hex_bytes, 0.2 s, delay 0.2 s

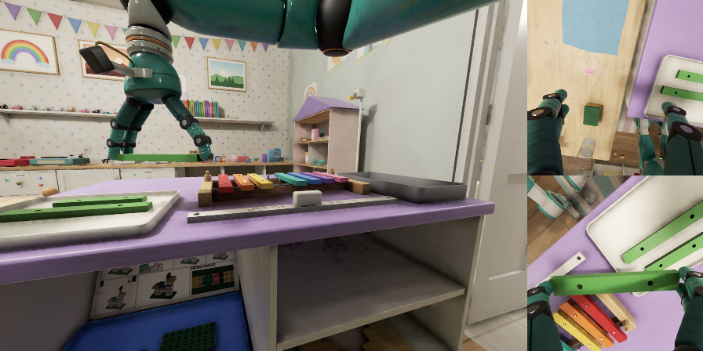R -171 8 290, 0 100 0, -95 0 30, 126, tips 0 -90 136, 12 89 137, -12 89 137. L -520 -62 207, 0 100 0, 92 0 38, 126, tips 0 75 145, 12 -74 147, -12 -74 147. Camera 881, 0 13 99, 100 0 0

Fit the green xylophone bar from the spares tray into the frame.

6F77738047F8804945000800800800800800800800800800800800800800800800000800800800800800800800800800
